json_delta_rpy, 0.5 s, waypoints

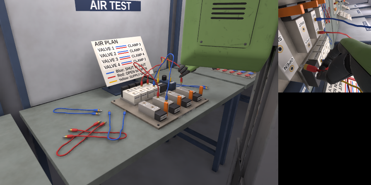R 228 -663 995, 68 -25 -69, 39 92 5, 0, tips 19 38 125, 21 56 126, 6 33 91, -11 45 114. Base. Camera 57 496 1361, 34 -86 -39, -93 -37 0

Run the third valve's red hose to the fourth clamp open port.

{"arm": {"position": {"x": -3.0, "y": -1.3, "z": -9.0}, "rotation": {"roll": -2.1, "pitch": -2.1, "yaw": -0.5}, "thumb": {"thumb_x": 0.0, "thumb_y": 2.6, "thumb_z": -0.7}, "index": {"index_x": -0.1, "index_y": -1.8, "index_z": -0.5}, "middle": {"middle_x": 0.0, "middle_y": 0.3, "middle_z": 0.6}, "ring": {"ring_x": 0.2, "ring_y": -1.8, "ring_z": -1.0}}, "base": {"forward": 0.2, "left": 0.0, "turn_left": 0.0}}
